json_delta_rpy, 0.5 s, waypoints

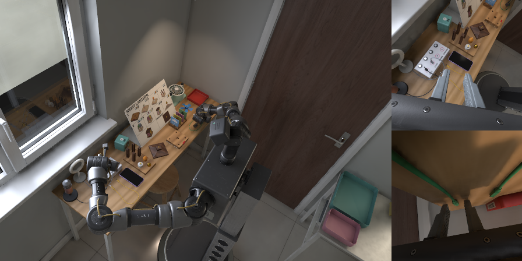R 393 -746 19, -4 -81 -59, 100 -5 1, 28. L 572 165 352, 14 -58 -81, -97 -25 1, 27. Base. Camera -43 867 1744, 19 -63 -76, -88 -46 15

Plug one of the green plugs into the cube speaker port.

{"right": {"position": {"x": 0.2, "y": -0.2, "z": -4.6}}, "left": {"position": {"x": 0.1, "y": 0.0, "z": -0.1}}}
